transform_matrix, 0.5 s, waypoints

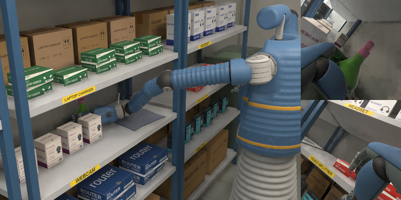R 491 -551 1050, 60 29 -74, 67 32 67, 90, tips 27 17 198, 37 132 200, 7 133 200, -22 134 194. L 1001 513 1055, 93 25 -28, 22 -97 -13, 116, tips 27 -6 198, 37 -147 200, 7 -148 199, -22 -148 194. Camera -465 1968 1893, 52 -78 -34, -84 -55 -1
right matrix: -0.426 0.674 0.604 0.491 0.905 0.316 0.286 -0.551 0.002 0.668 -0.744 1.050; gripper: 0.090; thumb: 0.027 0.017 0.198; index: 0.037 0.132 0.200; middle: 0.007 0.133 0.200; ring: -0.022 0.134 0.194
left matrix: 0.300 0.216 0.929 1.001 -0.065 -0.967 0.245 0.513 0.952 -0.134 -0.276 1.055; gripper: 0.116; thumb: 0.027 -0.006 0.198; index: 0.037 -0.147 0.200; middle: 0.007 -0.148 0.199; ring: -0.022 -0.148 0.194

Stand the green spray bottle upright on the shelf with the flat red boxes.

right matrix: -0.418 0.679 0.604 0.491 0.909 0.310 0.280 -0.551 0.003 0.666 -0.746 1.050; thumb: 0.027 0.016 0.198
left matrix: 0.298 0.198 0.934 0.972 -0.069 -0.971 0.228 0.517 0.952 -0.132 -0.276 1.056; gripper: 0.118; thumb: 0.027 -0.003 0.198; middle: 0.007 -0.147 0.199
